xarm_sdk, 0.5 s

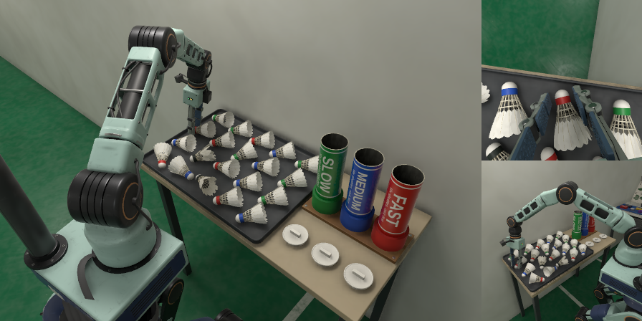R 594 304 40, -5 20 -98, 97 24 0, 42. Camera -214 -517 845, 60 46 -66, 56 -82 -6
arm.set_servo_cartesian([594.1, 303.9, 40.4, -179.9, -12.0, 103.8])
arm.set_gripper_position(256)

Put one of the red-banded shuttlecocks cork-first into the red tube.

arm.set_servo_cartesian([594.2, 304.1, 32.1, -180.0, -12.0, 104.0])
